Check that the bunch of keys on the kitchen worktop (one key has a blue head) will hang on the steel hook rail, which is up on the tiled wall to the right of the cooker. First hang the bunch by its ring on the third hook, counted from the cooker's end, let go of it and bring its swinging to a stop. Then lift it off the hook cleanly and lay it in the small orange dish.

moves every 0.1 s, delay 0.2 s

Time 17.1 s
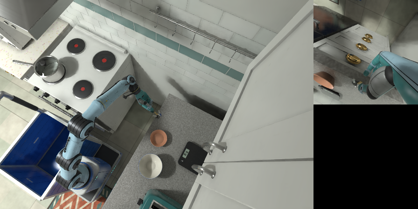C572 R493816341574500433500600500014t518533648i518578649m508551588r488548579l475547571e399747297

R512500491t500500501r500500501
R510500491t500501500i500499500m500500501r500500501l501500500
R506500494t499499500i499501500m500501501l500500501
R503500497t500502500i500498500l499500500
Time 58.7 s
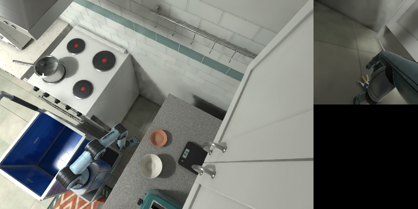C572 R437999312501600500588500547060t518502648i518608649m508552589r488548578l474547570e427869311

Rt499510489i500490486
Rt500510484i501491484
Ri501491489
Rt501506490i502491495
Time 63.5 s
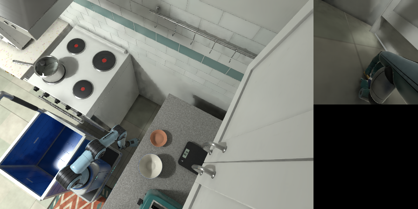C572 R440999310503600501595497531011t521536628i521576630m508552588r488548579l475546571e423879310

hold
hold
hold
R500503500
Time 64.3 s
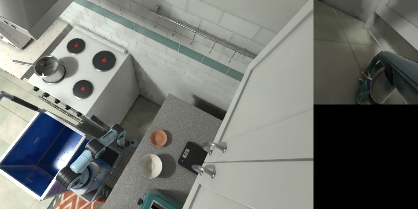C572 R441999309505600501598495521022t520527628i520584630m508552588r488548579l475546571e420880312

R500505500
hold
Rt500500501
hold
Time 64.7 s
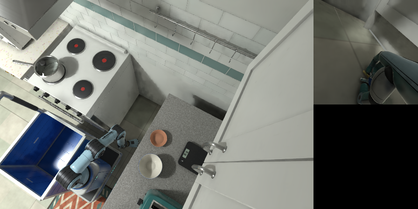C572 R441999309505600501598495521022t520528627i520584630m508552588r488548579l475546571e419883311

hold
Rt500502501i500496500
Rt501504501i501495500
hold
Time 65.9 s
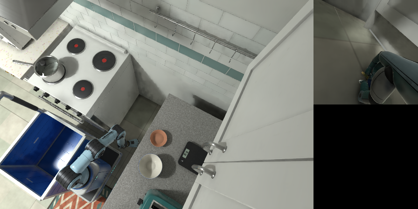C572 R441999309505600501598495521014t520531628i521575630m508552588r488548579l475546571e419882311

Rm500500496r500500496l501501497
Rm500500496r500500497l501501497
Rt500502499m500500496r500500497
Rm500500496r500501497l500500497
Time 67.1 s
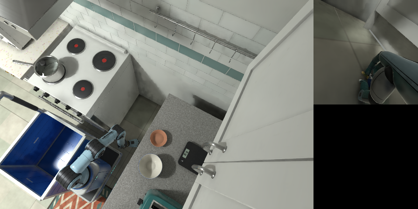C572 R441999309505600501598495521013t520533628i521575630m508553577r488550569l474549563e419882311

R500488500m500499503r500499502l501499502
R500488500
Rm500499502r500500502
hold
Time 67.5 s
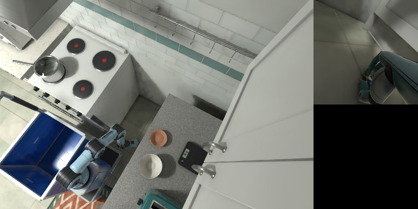C572 R441999309505600501598494521013t520532627i521574630m508552579r488549570l475548564e420879312

hold
R500499500
hold
hold
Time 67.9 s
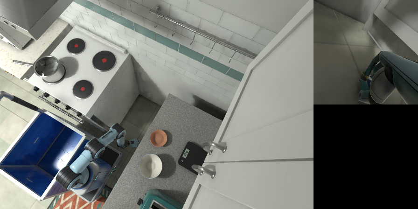C572 R441999309505600501598494521013t520532627i521574630m508552580r488550571l475548564e420878312

R502498508501495501500
R505496516502490501500
R508494523503487502500
R509494524503486502500
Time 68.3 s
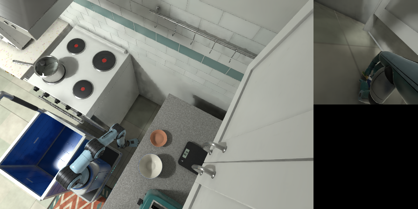C572 R441999310505600502597495523013t520532627i521574630m508552580r488550571l475548564e421877312

R509494525503486502500e517492495
R509494525503485502500
R509494525504485502500i501497498
R509494525504485502500t500502500m500501499r500500499
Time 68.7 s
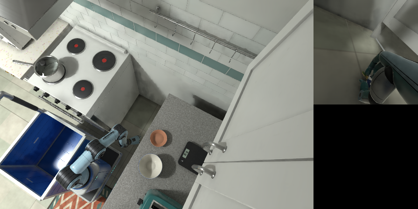C572 R444999319502600505592496538013t520532627i521574630m508552580r488550571l475548564e424875311

R510494525504486503500t500503500i501495498m500501498l500500499
R510494525504486503500r500501498
R509494525504485503500m500500498r500501498l500501498
R510493525504485502500m500500498r500501498
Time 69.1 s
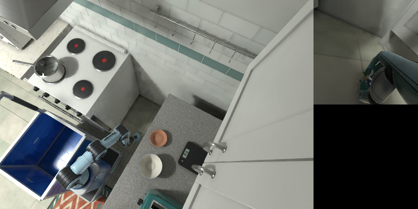C572 R446999327499600509585496553013t521533629i521574630m508553579r488550571l474548564e429873309

R510493526504485502500
R510493526504486502500
R509494525504486503500
R509494523504486502500
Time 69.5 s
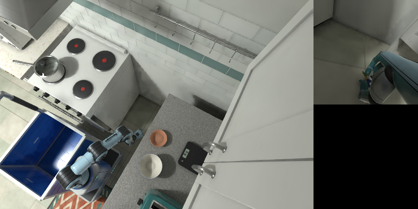C572 R449999336495599512575496567013t521533629i521575630m508553577r488551569l474549562e433871307

R507496517503490502500
hold
hold
Rt499501498i501496498
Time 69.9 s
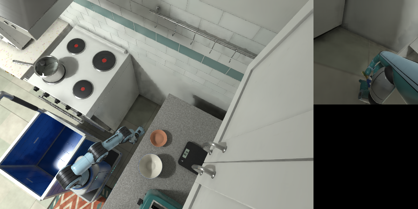C572 R452999343491598515565495576013t521533629i521575630m508553577r488551569l474549562e436870305

Rm500500502r500499501l501499501
Rm500500503r500499502l501499502
hold
Rm500500502r500500502l500500502
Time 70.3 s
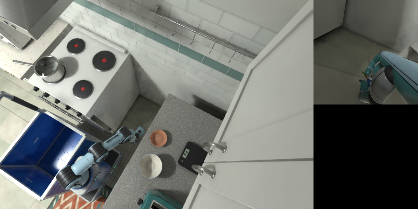C572 R452999344490598515564495577013t520533628i521575630m508553578r488550569l474549563e437870304

hold
hold
hold
hold
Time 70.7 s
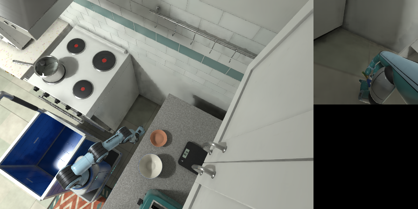C572 R452999344490598515564495576013t520533628i521575630m508553580r488550572l474548565e437870304

hold
hold
hold
hold
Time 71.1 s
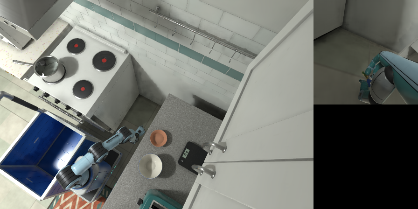C572 R452999344490598515564495576013t520533628i521575630m508553580r488550572l474548565e437870304

hold
hold
hold
hold
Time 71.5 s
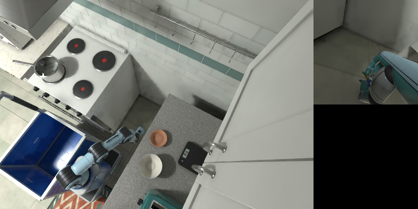C572 R452999344490598515564495576013t520533628i521575630m508553580r488550572l474548565e437870304

hold
hold
hold
hold
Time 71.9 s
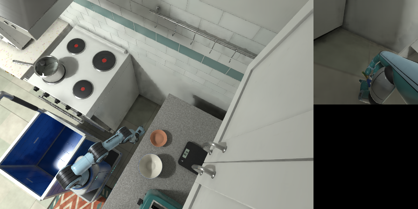C572 R452999344490598515564495576013t520533628i521575630m508553580r488550572l474548565e437870304

hold
hold
hold
hold
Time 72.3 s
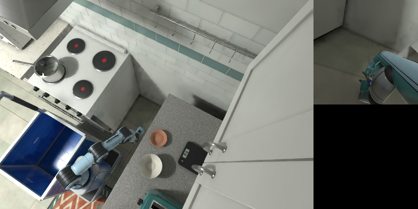C572 R452999344490598515564495576013t520533628i521575630m508553580r488550572l474548565e437870304

hold
hold
hold
hold
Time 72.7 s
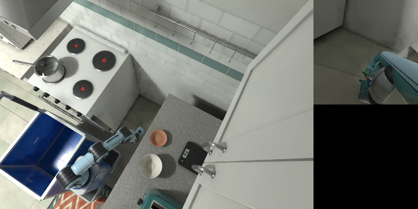C572 R452999344490598515564495576013t520533628i521575630m508553580r488550572l474548565e437870304

hold
hold
hold
hold
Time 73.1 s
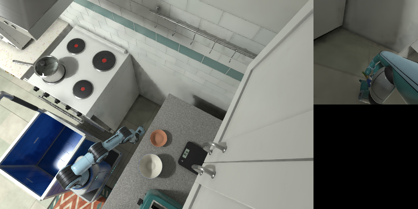C572 R452999344490598515564495576013t520533628i521575630m508553580r488550572l474548565e437870304

R500476501498499500500
R501453503496498501500
R502433505495497500500
R501428505493497501500
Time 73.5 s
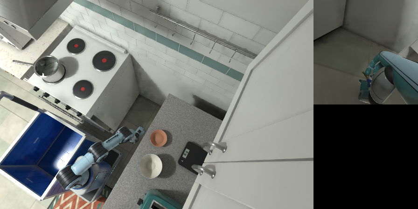C572 R451999343490598514564495577013t520533628i521575630m508553580r488550572l474548565e437869305

R500427504492496500500t500501499
R500426505492496500500t500502499
R500426505492495499500i500495498m500500499r500500499l501500499
R500426505492495499500m500500498r500500498l501500498
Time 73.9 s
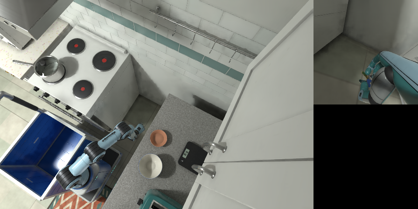C572 R452999345490599507561501579013t520533628i521575630m508553580r488550572l474548565e438845309

R500426505492495498500m500500497r500501497
R500426504493495498500l500501498
R500426505494495498500
R500426504494495498500e484426494
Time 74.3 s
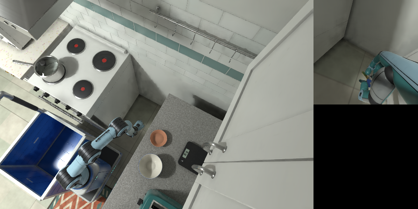C572 R452983346492600498558506582013t520533628i521575630m508553578r488550569l475548563e435819311

R501426505495496498500
R501426504495496497500
R501426504496496497500
R500426504496496496500
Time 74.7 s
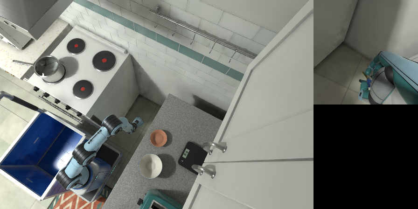C572 R452959347496600493554509584013t520533628i521575630m508553577r488551569l474549562e430795309

R500426504497496496500
R500426504497496496500
R501426504498496496500
R501426504498496496500
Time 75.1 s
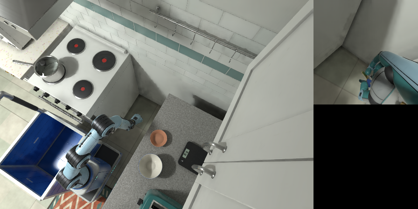C572 R453935348501599489550509586013t520533628i521575630m508553577r488551569l474549562e421773304

R502426504499496496500
R502426503499496496500
R502426502499496496500
R503426503499497495500
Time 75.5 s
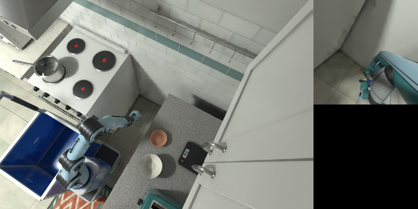C572 R454911349507599488547508588013t520533628i521575630m508553577r488551569l474549562e411754294

R503426503500497495500
R503427503500497495500
R504427502500497496500
R504427502500497496500
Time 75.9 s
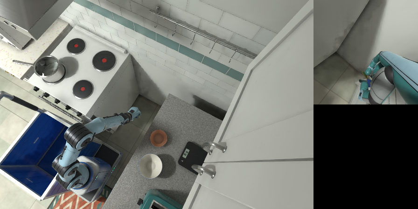C572 R455887350513598488544505590013t520533628i521575630m508553577r488551569l474549562e401739283

R505427501501497496500
R506427501501497496500
R508428500501497496500
R509428500500496496500
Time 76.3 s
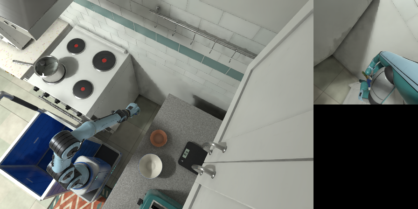C572 R456863351518598490541502591013t520533628i521575630m508553577r488551569l474549562e390728271

R510428499500496497500t500500499i501496498m500500501r500500501l501499501
R512428499500496497500m500500502r500499502l501499502
R514429497500496498500
R517429496500496498500t499501499m500500502
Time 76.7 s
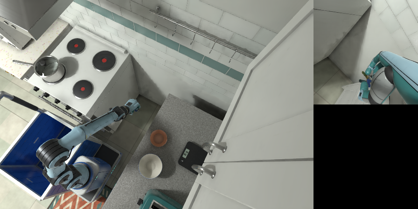C572 R459839351523597491537500593013t520533628i521574630m508553578r488550569l475549563e382721259

R521431494499495500500
R525433493498495501500
R534439489497494503500
R542447484496492505500
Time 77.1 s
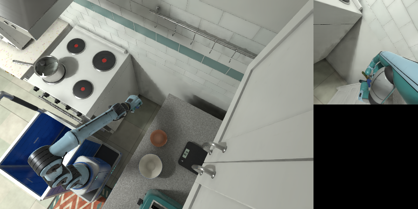C572 R465816349525597492532499595013t520532628i521574630m508553580r489550571l475548564e377717251

R552465478494491508500
R558483474494491511500t500502499r500500501l500500501
R559505473494495511500r499500500
R555519473496499509500t500503499i500496498m500500499l500500499
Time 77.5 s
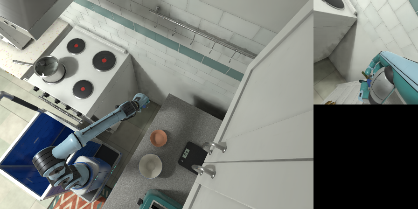C572 R479800344520597489524506597013t520532628i521574630m508553580r489550571l475548564e381718251

R546526477497503506500i501495498m500500498r500500498
R536527480497504503500r500501498
R528524485498504502500m500500498r500501498l500501499
R522521488498504502500l500501499
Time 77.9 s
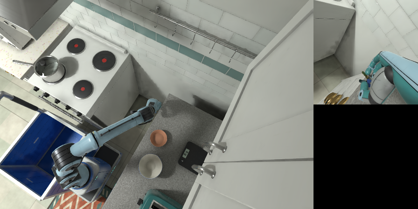C572 R496805336510598485521513597013t520533628i521575630m508553579r488549570l474548564e397724255

R514514492t500501499i500496498
R507507496t500500499m500500501r500499501l501499501
Rm500500502r500499502l501499502
R500500500500500499500i501496498m500500503
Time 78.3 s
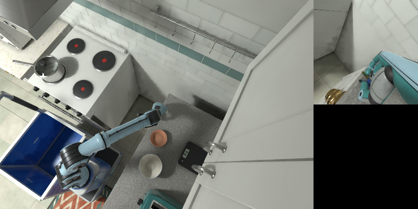C572 R503812332507598483525515596013t520533628i521575630m508553577r488550569l474549563e404727257

R500500500
hold
hold
R498503500504499501500
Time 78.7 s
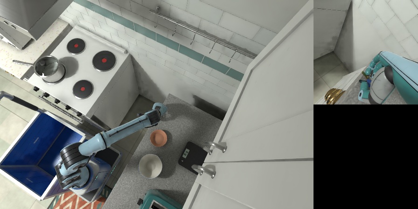C572 R503812332507598483525515596013t520532628i521574630m508553580r488549571l474548564e405727257

R496507500508498502500
R495510500510497502500
R495510501509498502500
R496508501
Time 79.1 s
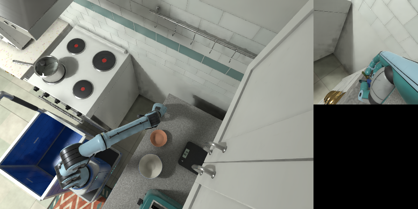C572 R503813332506599488523511597013t520532628i521574630m508553580r488549571l474548564e405727256

R498506501
hold
hold
hold
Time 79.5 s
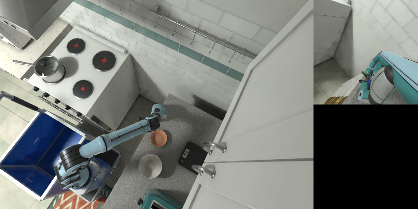C572 R502816332505600494522505597013t520532628i521574630m508553580r488549571l474548564e405727255

hold
hold
R500501499500499500500i500498499r500500501
Ri500499500r500500501
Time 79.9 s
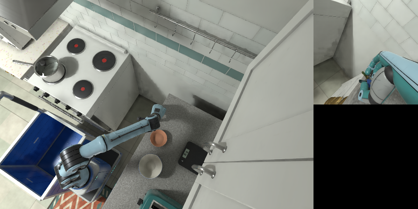C572 R501817333505600494522505597013t520532628i521574630m508553580r488549571l474548564e405727255

Rt500499500i500501500r500500499
Rr500500499
Rt500498500i500501500
Rt500498500i500502500
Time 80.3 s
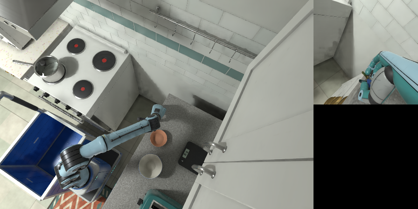C572 R502817332505600494521505598014t520532628i521575630m508553580r488549571l474548565e405727255

Rt500497500i500504500
Rt499496500i499505500
Rt500498500i499506500m500499504r500500502l500500502
Rm500499506r500499505l501498503
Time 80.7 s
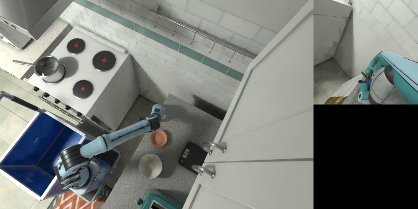C572 R502817332505600494521505598018t520529628i521578630m508553580r488549571l474548565e405727255

R500499500m500500506r500499506l501498504
R500497500t500499500i500503499m500500504r500498504l501498503
R500495500i500502499r500500503l500500502
R499490501t500498500i500503500r500500502l500500502
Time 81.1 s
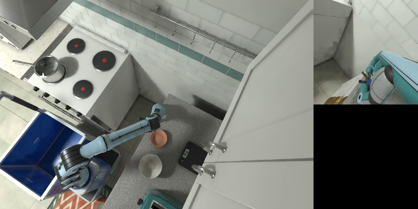C572 R502817332505600494521505598022t520528628i520583630m508552587r488548576l475546568e405727255

R497484502
R494476504t499498500i499503500
R491472505
R493478504
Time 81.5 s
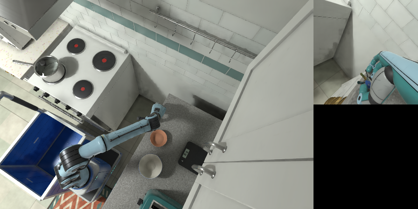C572 R501813333505600494521505598025t520526628i520586630m508552588r488548578l475546570e404727255

R495488502t500499500
hold
hold
hold
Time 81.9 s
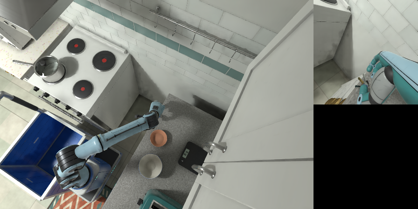C572 R499807334505600494521505598028t519524628i519588629m508552588r488548578l475546571e402725254

R500500500
Rt501498504i499504506
Rt501489514i498515516
Rt501475519i498528518
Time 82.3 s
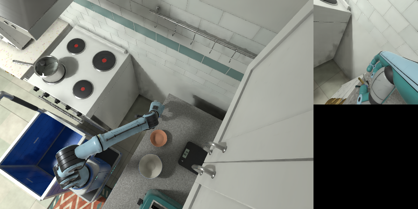C572 R499807334505600494521505598028t519524628i519588630m508552588r488548578l475546571e401725254

Rt499468514i500530511
Rt499476506
Rt498489500i501507499
Rt499496499
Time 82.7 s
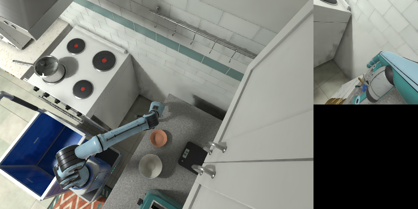C572 R499807334505600494521505598074t519495648i517621648m508552588r488548578l475546571e401725254

hold
hold
R496498503494496498500t500505501i500497500
R493497505489492495500t500509501i500493500
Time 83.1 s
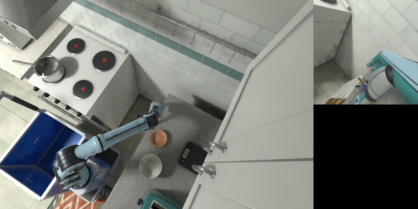C572 R499807334505600494521505598080t518488647i518620649m508552588r488548578l475546571e401725254

R490496508484489493500t500512501i500491500
R489496508482488492500t500511500i500493499
R489497508481487491500t500510499i500493499
R489498508481487491500t499510500i500492500
